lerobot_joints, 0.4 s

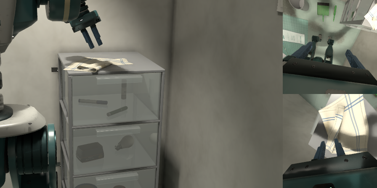R joints 95 38 -110 63 -96 95 -116, 550 -396 307, -16 -40 -90, 61 68 -41, 30. L joints 117 5 -93 96 -64 87 -90, 347 -65 467, 0 0 -100, 0 -100 0, 110. Torso joints 434. Camera -919 -105 564, 91 -30 -29, -31 -95 4
{"right_j1.pos": 95.2, "right_j2.pos": 38.3, "right_j3.pos": -110.4, "right_j4.pos": 62.8, "right_j5.pos": -96.4, "right_j6.pos": 94.8, "right_j7.pos": -116.1, "right_grip.pos": 27, "left_j1.pos": 116.6, "left_j2.pos": 4.8, "left_j3.pos": -92.8, "left_j4.pos": 96.1, "left_j5.pos": -63.7, "left_j6.pos": 86.8, "left_j7.pos": -90.0, "left_grip.pos": 100, "t1.pos": 433.9}

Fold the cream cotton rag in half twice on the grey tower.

{"right_j1.pos": 94.1, "right_j2.pos": 48.3, "right_j3.pos": -105.6, "right_j4.pos": 57.4, "right_j5.pos": -93.4, "right_j6.pos": 85.5, "right_j7.pos": -120.5, "right_grip.pos": 32, "left_j1.pos": 116.6, "left_j2.pos": 4.9, "left_j3.pos": -92.8, "left_j4.pos": 96.1, "left_j5.pos": -63.7, "left_j6.pos": 86.8, "left_j7.pos": -90.1, "left_grip.pos": 100, "t1.pos": 433.9}
